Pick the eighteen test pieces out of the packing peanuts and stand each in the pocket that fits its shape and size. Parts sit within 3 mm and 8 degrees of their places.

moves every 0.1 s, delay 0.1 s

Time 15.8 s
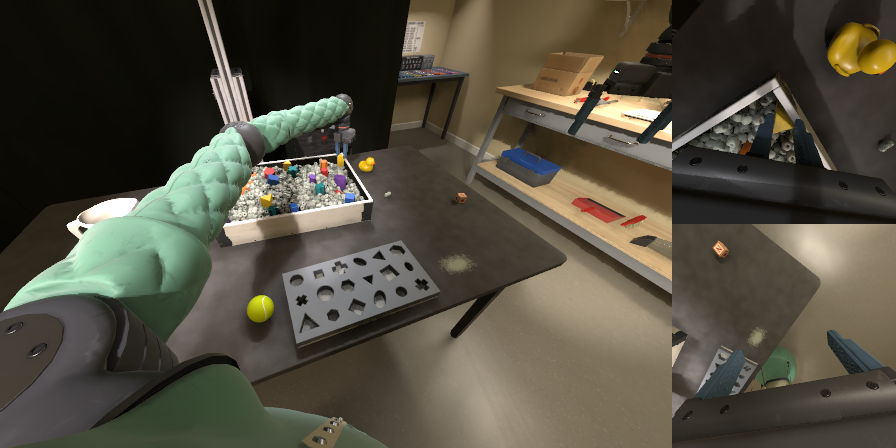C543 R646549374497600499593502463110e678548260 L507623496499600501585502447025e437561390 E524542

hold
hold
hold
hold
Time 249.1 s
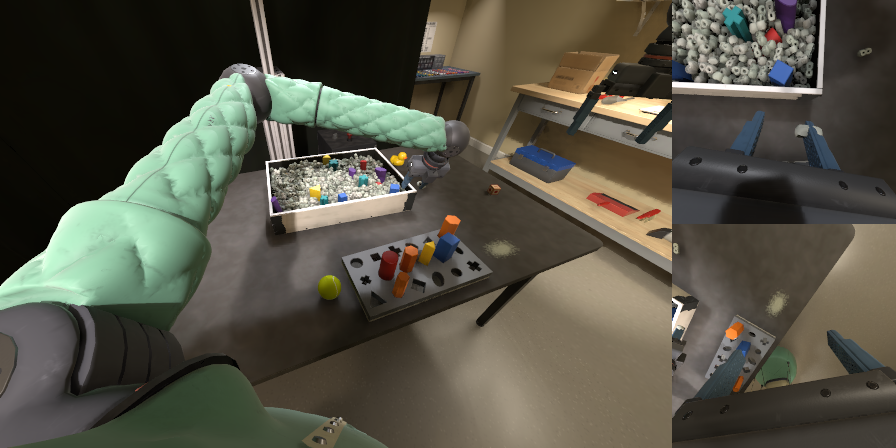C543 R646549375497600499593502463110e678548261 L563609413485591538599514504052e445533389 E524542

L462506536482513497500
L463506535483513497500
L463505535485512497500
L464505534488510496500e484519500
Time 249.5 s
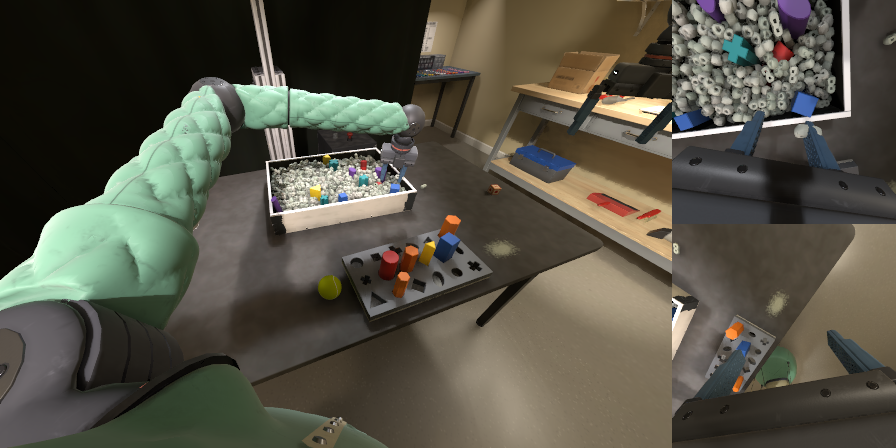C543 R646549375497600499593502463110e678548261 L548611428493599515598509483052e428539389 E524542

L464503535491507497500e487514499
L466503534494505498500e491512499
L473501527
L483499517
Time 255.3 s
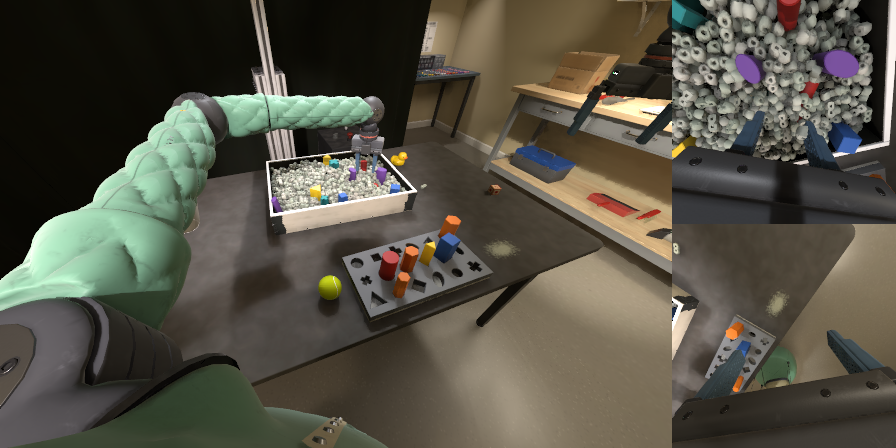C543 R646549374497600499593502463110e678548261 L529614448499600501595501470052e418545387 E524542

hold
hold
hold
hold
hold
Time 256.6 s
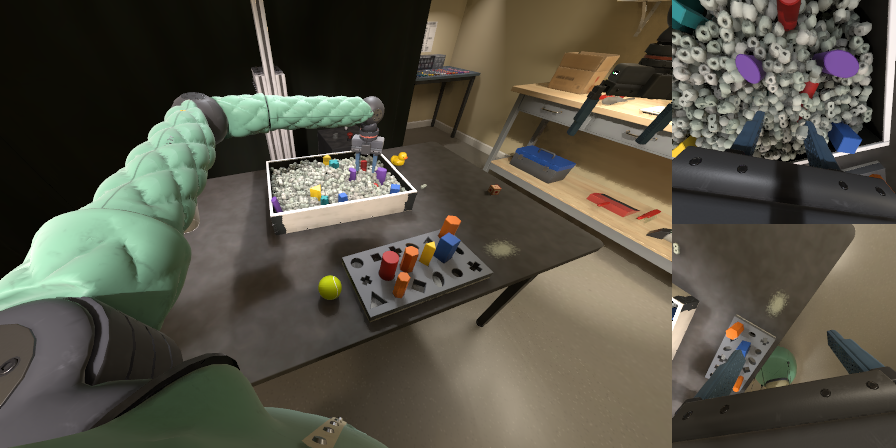C543 R646549374497600499593502463110e678548261 L529614448499600501595501470052e418545387 E524542

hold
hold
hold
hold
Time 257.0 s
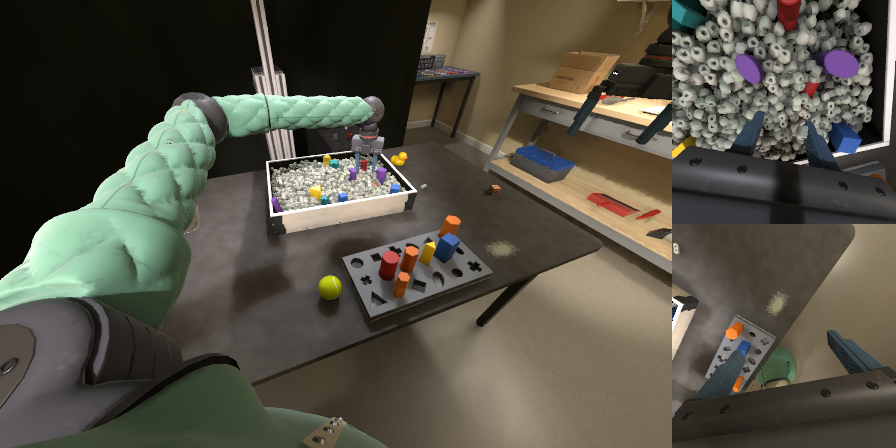C543 R646549374497600499593502463110e678548261 L529614448499600501595501470052e418545387 E524542

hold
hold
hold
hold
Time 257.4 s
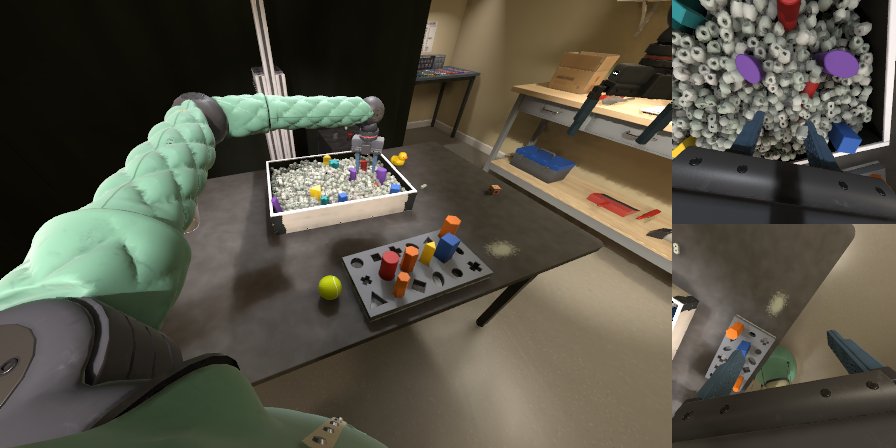C543 R646549374497600499593502463110e678548261 L529614448499600501595501470052e418545387 E524542

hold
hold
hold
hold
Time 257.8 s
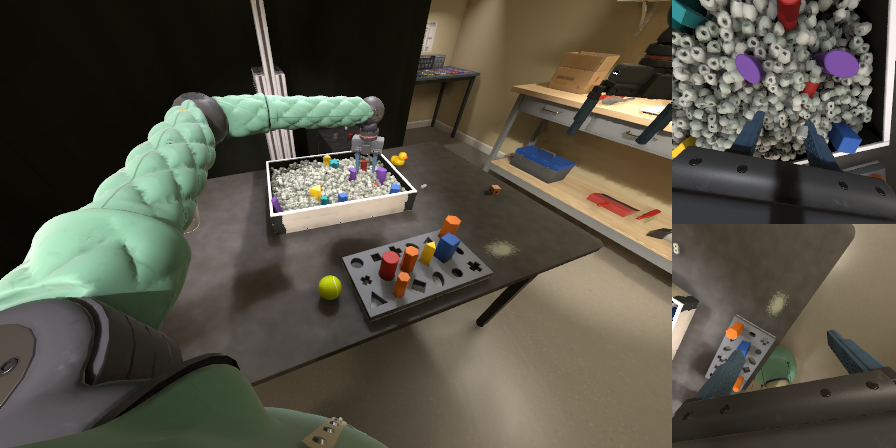C543 R646549374497600499593502463110e678548261 L529614448499600501595501470052e418545387 E524542

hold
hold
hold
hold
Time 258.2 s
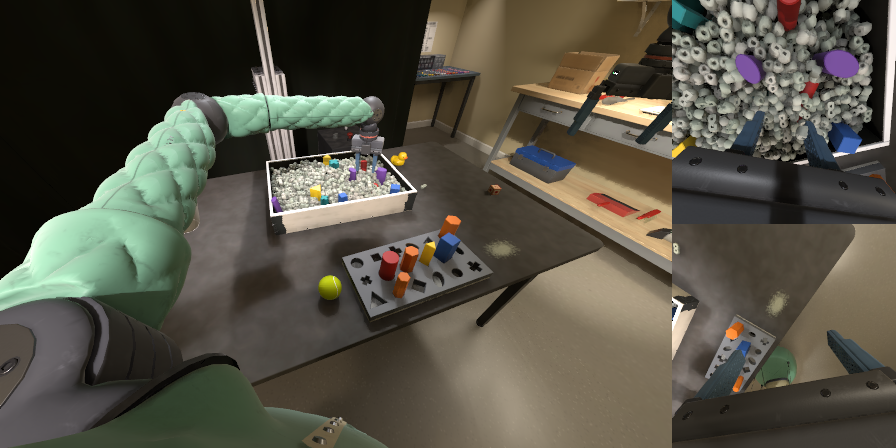C543 R646549374497600499593502463110e678548261 L529614448499600501595501470052e418545387 E524542

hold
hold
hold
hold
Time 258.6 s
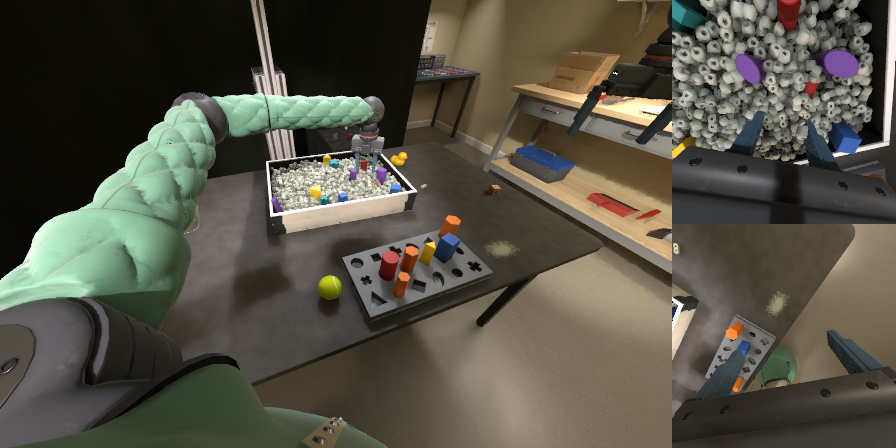C543 R646549374497600499593502463110e678548261 L529614448499600501595501470052e418545387 E524542

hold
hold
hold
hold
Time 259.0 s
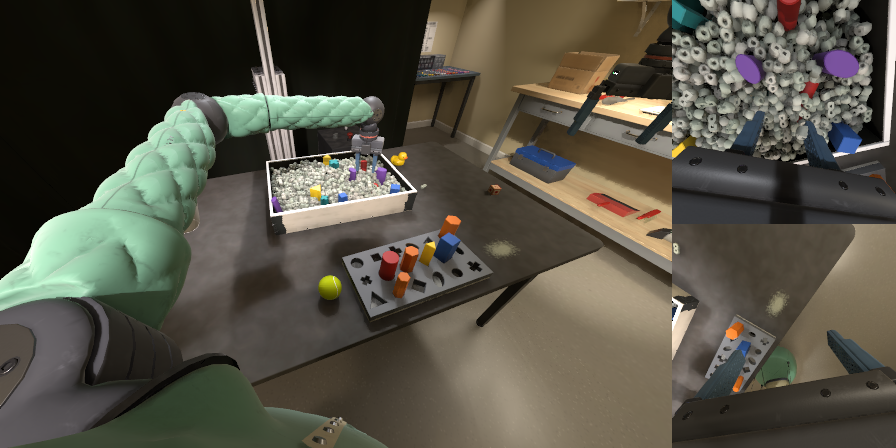C543 R646549374497600499593502463110e678548261 L529614448499600501595501470052e418545387 E524542

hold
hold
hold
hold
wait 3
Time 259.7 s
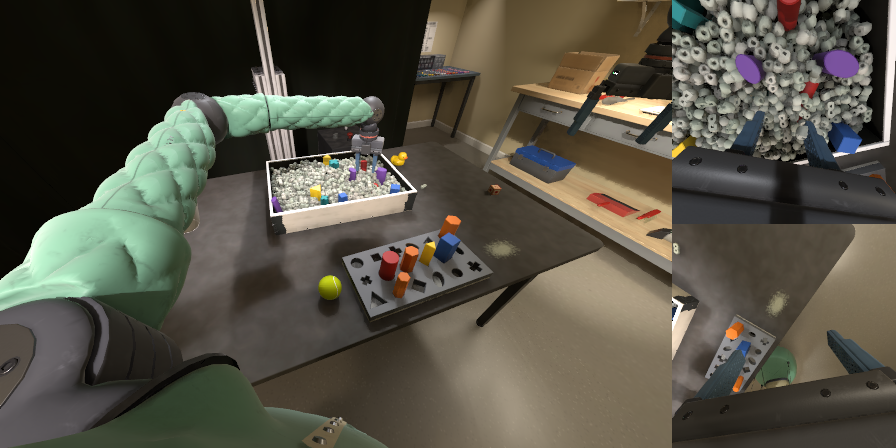C543 R646549374497600499593502463110e678548261 L529614448499600501595501470052e418545387 E524542

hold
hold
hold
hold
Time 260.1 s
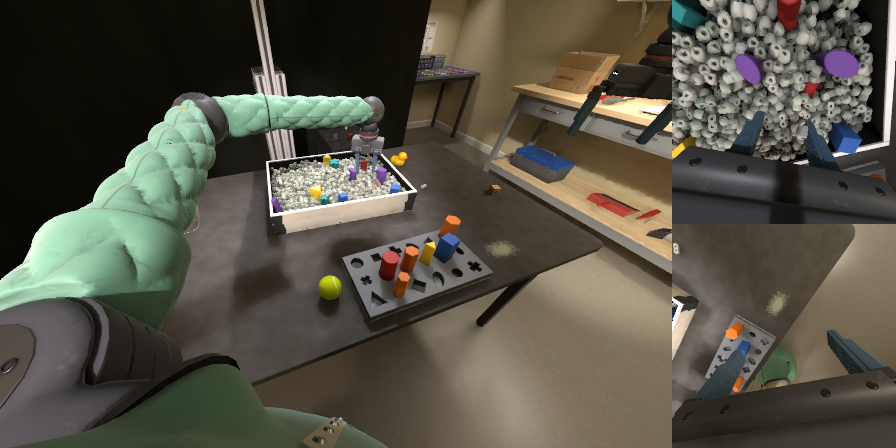C543 R646549374497600499593502463110e678548261 L529614448499600501595501470052e418545387 E524542

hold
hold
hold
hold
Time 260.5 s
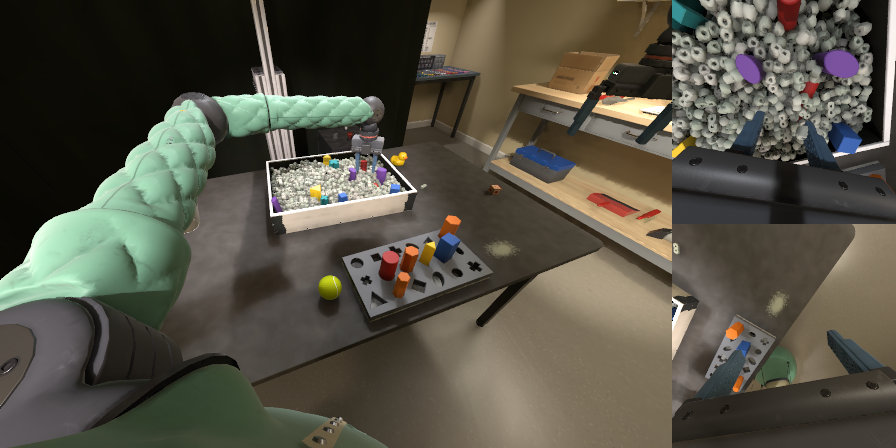C543 R646549374497600499593502463110e678548261 L529614448499600501595501470052e418545387 E524542

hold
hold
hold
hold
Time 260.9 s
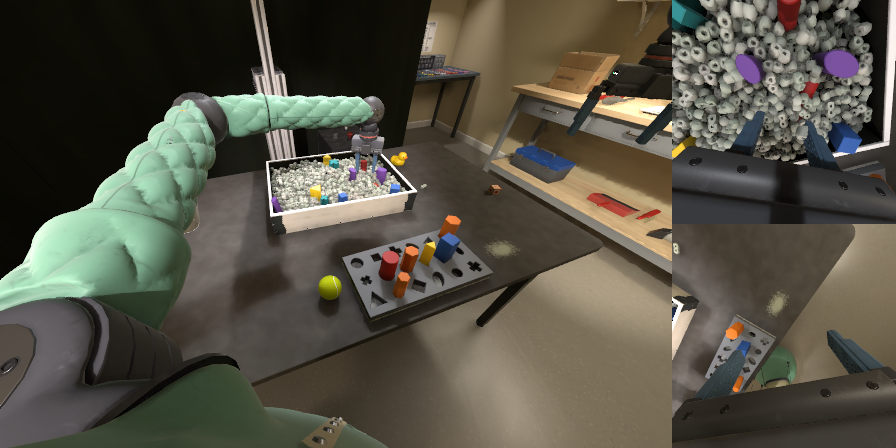C543 R646549374497600499593502463110e678548261 L529614448499600501595501470052e418545387 E524542

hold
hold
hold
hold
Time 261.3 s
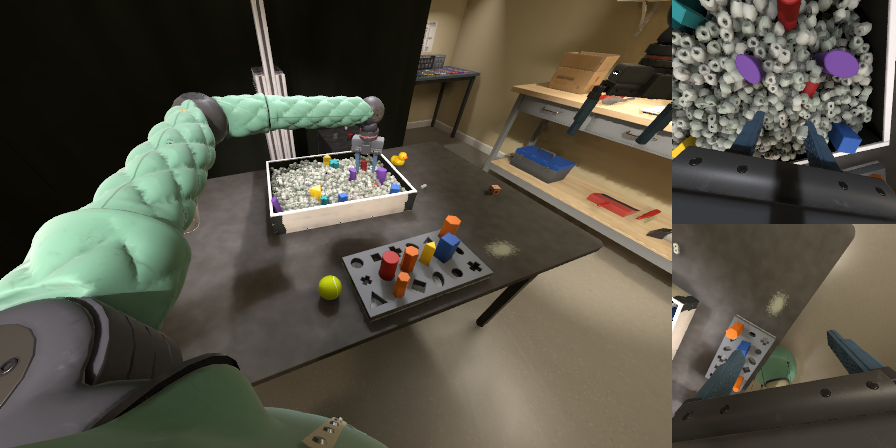C543 R646549374497600499593502463110e678548261 L529614448499600501595501470052e418545387 E524542

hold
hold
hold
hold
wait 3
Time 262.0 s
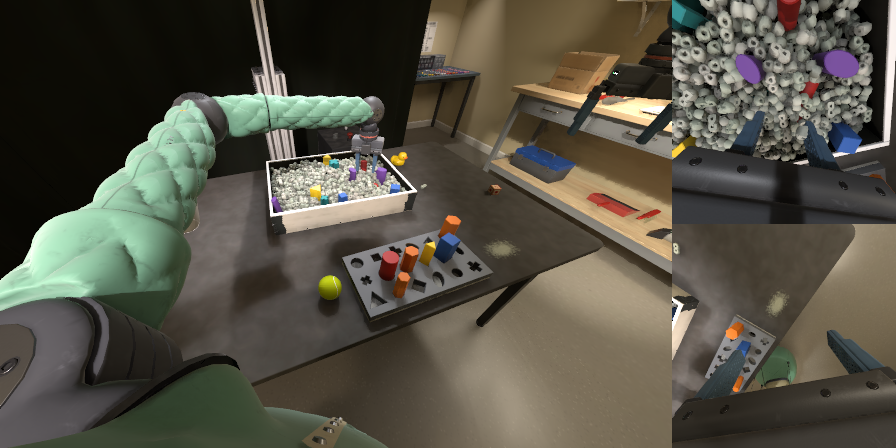C543 R646549374497600499593502463110e678548261 L529614448499600501595501470052e418545387 E524542

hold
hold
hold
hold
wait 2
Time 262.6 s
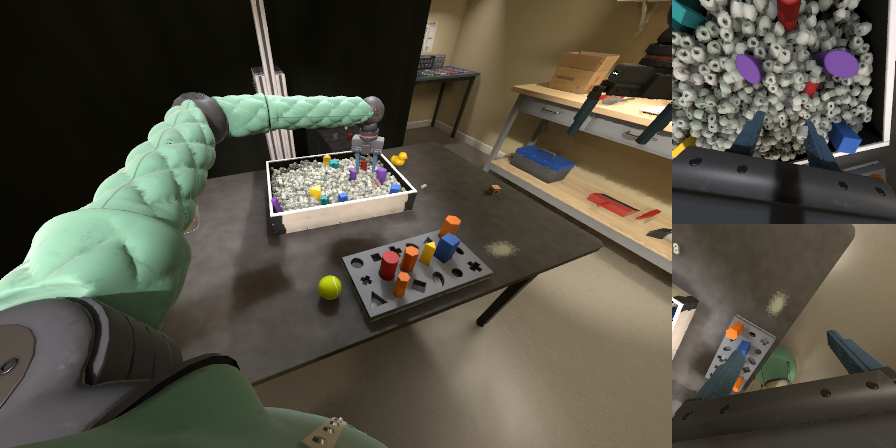C543 R646549374497600499593502463110e678548261 L529614448499600501595501470052e418545387 E524542

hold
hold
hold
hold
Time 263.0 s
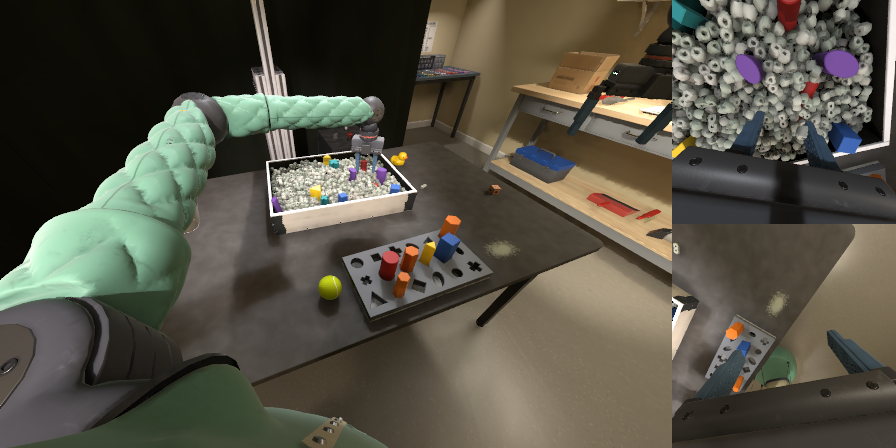C543 R646549374497600499593502463110e678548261 L529614448499600501595501470052e418545387 E524542

hold
hold
hold
hold
hold
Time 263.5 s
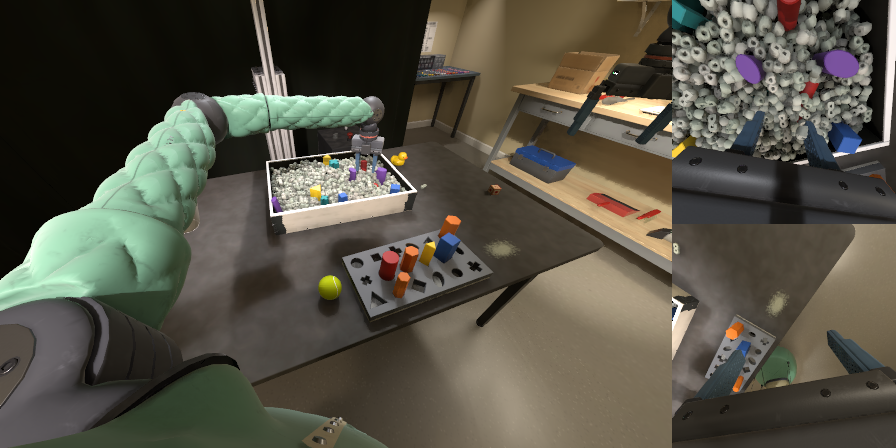C543 R646549374497600499593502463110e678548261 L529614448499600501595501470052e418545387 E524542

hold
hold
hold
hold
hold
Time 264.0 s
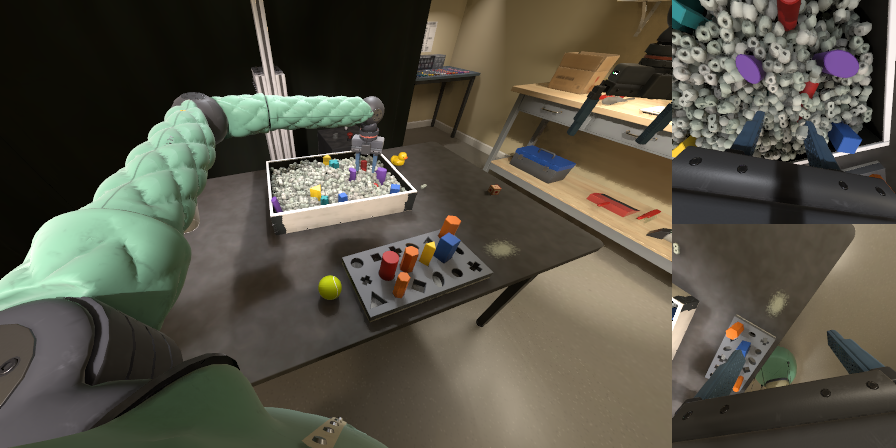C543 R646549374497600499593502463110e678548261 L529614448499600501595501470052e418545387 E524542

hold
hold
hold
hold
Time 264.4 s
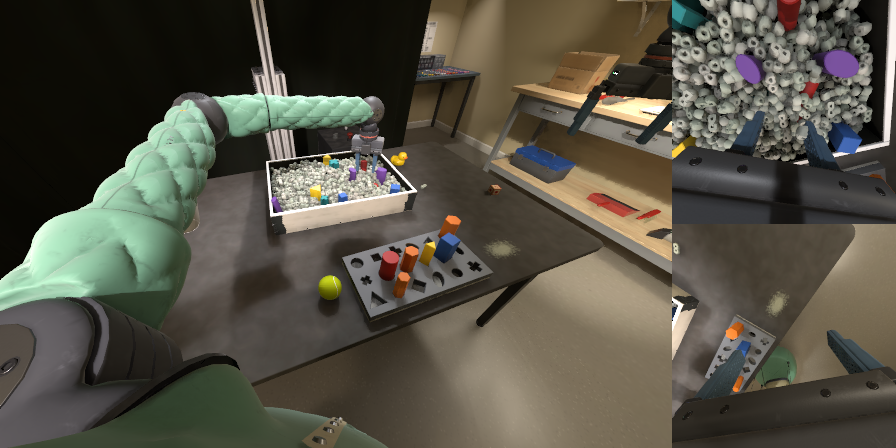C543 R646549374497600499593502463110e678548261 L529614448499600501595501470052e418545387 E524542

hold
hold
hold
hold
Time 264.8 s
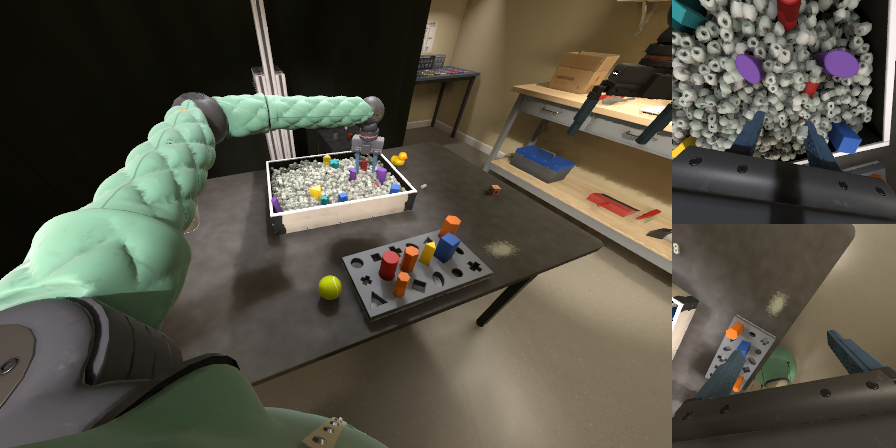C543 R646549374497600499593502463110e678548261 L529614448499600501595501470052e418545387 E524542

hold
hold
hold
hold
hold
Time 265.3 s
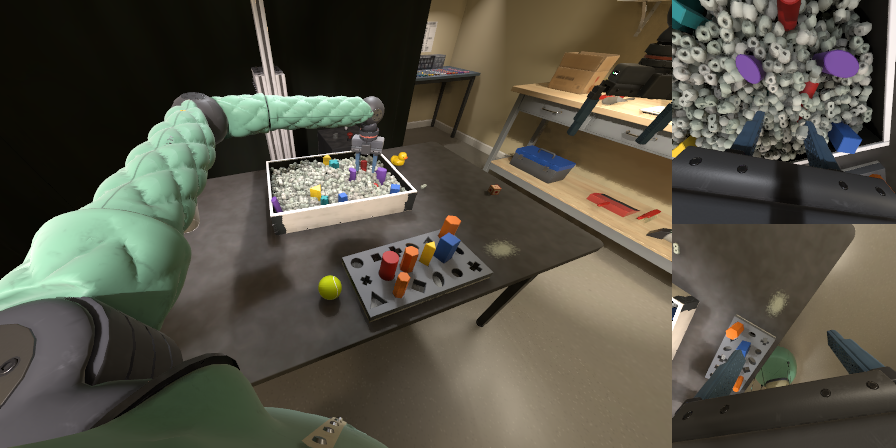C543 R646549374497600499593502463110e678548261 L529614448499600501595501470052e418545387 E524542

hold
hold
hold
hold
